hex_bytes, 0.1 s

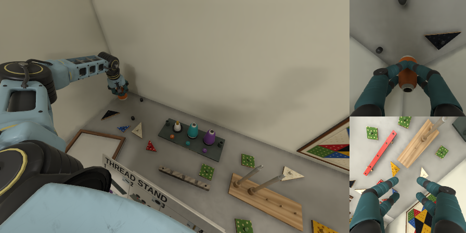R 467 353 69, 0 100 0, -24 0 97, 35, tips 19 -26 131, 19 26 131, -19 26 131, -19 -26 131. L -312 515 613, -11 96 25, -91 0 -42, 0, tips 18 4 131, 19 -6 131, -19 -24 131, -19 25 131. Base. Head 28 50. Camera 634, 0 77 64, 100 0 0

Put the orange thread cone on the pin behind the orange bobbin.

800800800800800800AFB8008008008008008008008008008008008008717B678A8167FB853FFF800800800800800800800800800800800800800800800800800
